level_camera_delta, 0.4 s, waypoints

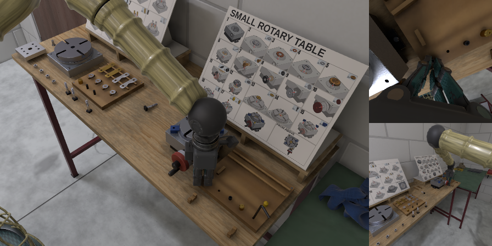R 50 752 531, -1 100 0, 0 0 -100, 9. Base. Camera 1650, 0 71 70, 100 0 0

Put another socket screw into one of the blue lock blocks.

R500489500500500500491 B500500500
